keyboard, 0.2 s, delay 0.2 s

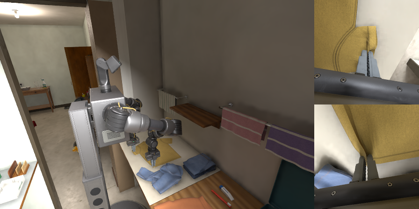R -72 859 1010, 0 100 0, 90 0 44, 6. L -257 858 1212, 0 100 0, -89 0 -45, 2. Base. Camera 874, -2 33 94, 100 5 0

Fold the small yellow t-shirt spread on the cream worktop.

R> x5 L> x2
